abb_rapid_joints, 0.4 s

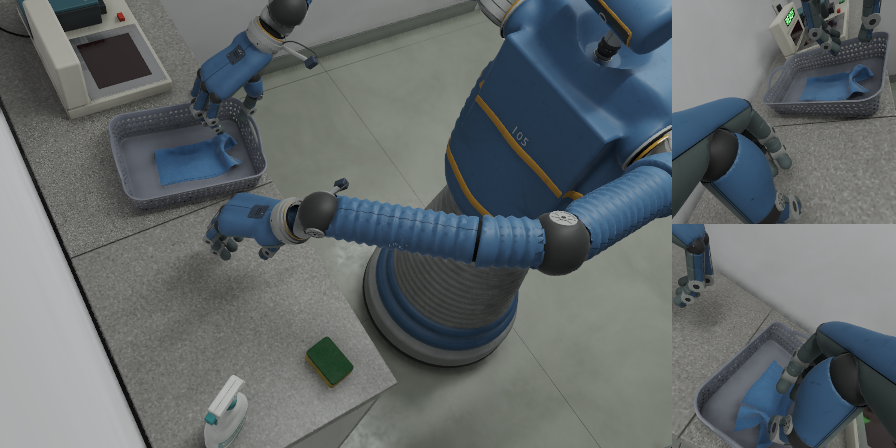R joints 123 56 52 105 -106 -52 55, 736 -385 1021, -2 -1 -100, 100 -1 -2, 38, tips 27 45 197, 37 109 199, 7 109 199, -22 110 194. L joints 103 9 64 60 -58 -40 -14, 837 -75 981, 0 0 -100, -58 82 0, 44, tips 27 -39 198, 37 -110 200, 7 -110 200, -22 -110 193. Torso joints 269. Camera 1194 505 2199, -39 -38 -84, -85 51 16
T_ROB_R: MoveAbsJ [123.3,55.8,52.0,105.0,-105.6,-52.4,55.4], vmax, fine, tool0;
T_ROB_R: g_MoveTo 38.2;
T_ROB_R: Set_thumb [27.0,44.7,196.7];
T_ROB_R: Set_index [36.8,108.5,199.4];
T_ROB_R: Set_middle [7.1,109.0,198.8];
T_ROB_R: Set_ring [-22.0,110.0,193.8];
T_ROB_L: MoveAbsJ [102.8,8.7,64.3,59.8,-58.2,-40.1,-14.1], vmax, fine, tool0;
T_ROB_L: g_MoveTo 44.4;
T_ROB_L: Set_thumb [26.6,-39.5,198.2];
T_ROB_L: Set_index [36.6,-109.8,200.1];
T_ROB_L: Set_middle [7.1,-109.8,199.6];
T_ROB_L: Set_ring [-22.0,-110.2,193.3];
Set_torso [268.8];

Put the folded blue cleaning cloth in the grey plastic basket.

T_ROB_R: MoveAbsJ [116.2,53.8,51.0,103.5,-112.3,-45.0,58.5], vmax, fine, tool0;
T_ROB_R: g_MoveTo 42.5;
T_ROB_R: Set_thumb [26.5,40.9,198.1];
T_ROB_R: Set_index [36.8,108.6,199.7];
T_ROB_R: Set_middle [7.1,108.7,199.6];
T_ROB_R: Set_ring [-22.1,110.4,193.8];
T_ROB_L: MoveAbsJ [102.8,8.8,64.4,59.8,-58.3,-40.2,-14.0], vmax, fine, tool0;
T_ROB_L: g_MoveTo 44.5;
T_ROB_L: Set_thumb [26.8,-39.7,198.1];
